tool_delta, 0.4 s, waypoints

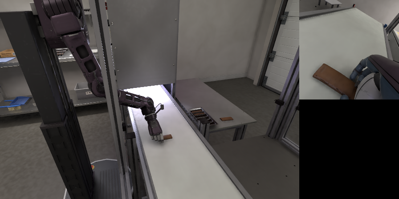R 39 603 678, 22 97 5, 21 1 -98, 20, tips 14 16 91, 14 61 92, 5 36 63, -8 34 55, -18 33 50. Camera 601, -2 47 88, 100 3 0

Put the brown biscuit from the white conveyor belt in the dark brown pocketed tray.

R500500501500500500501t499496500i500492500m500500500r500500500l500500500
